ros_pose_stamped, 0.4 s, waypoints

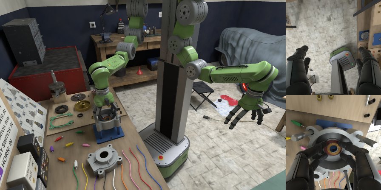R 542 60 100, 0 0 -100, -98 18 0, 29, tips 18 -24 147, 18 20 146, -18 25 147, -18 -24 147. L 115 573 127, 0 0 -100, 85 -53 0, 126, tips 18 74 147, 18 -74 147, -18 -74 147, -18 74 147. Base. Camera 864 680 645, -58 -62 -52, -73 69 -1
right_pose: {position: {x: 0.5425, y: 0.0597, z: 0.0996}, orientation: {x: 0.641, y: -0.767, z: -0.002, w: 0.001}}
right_gripper: {position: 0.0285}
right_thumb: {thumb_x: 0.0181, thumb_y: -0.0244, thumb_z: 0.1467}
right_index: {index_x: 0.0184, index_y: 0.0201, index_z: 0.1457}
right_middle: {middle_x: -0.0184, middle_y: 0.0254, middle_z: 0.1467}
right_ring: {ring_x: -0.0184, ring_y: -0.0244, ring_z: 0.1466}
left_pose: {position: {x: 0.1148, y: 0.5729, z: 0.1268}, orientation: {x: -0.873, y: -0.487, z: -0.001, w: 0.001}}
left_gripper: {position: 0.1261}
left_thumb: {thumb_x: 0.0184, thumb_y: 0.0740, thumb_z: 0.1466}
left_index: {index_x: 0.0184, index_y: -0.0741, index_z: 0.1465}
left_middle: {middle_x: -0.0184, middle_y: -0.0741, middle_z: 0.1465}
left_ring: {ring_x: -0.0184, ring_y: 0.0741, ring_z: 0.1465}
base: {forward: 0.0000, left: 0.0000, turn_left: 0.000}

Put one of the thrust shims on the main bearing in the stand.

right_pose: {position: {x: 0.5409, y: 0.0596, z: 0.1101}, orientation: {x: 0.641, y: -0.768, z: -0.002, w: 0.002}}
right_gripper: {position: 0.0387}
right_thumb: {thumb_x: 0.0181, thumb_y: -0.0247, thumb_z: 0.1468}
right_index: {index_x: 0.0184, index_y: 0.0304, index_z: 0.1467}
right_middle: {middle_x: -0.0184, middle_y: 0.0255, middle_z: 0.1468}
right_ring: {ring_x: -0.0184, ring_y: -0.0251, ring_z: 0.1466}
left_pose: {position: {x: 0.1144, y: 0.5730, z: 0.1268}, orientation: {x: -0.873, y: -0.487, z: -0.002, w: 0.001}}
base: {forward: 0.0001, left: 0.0000, turn_left: 0.000}
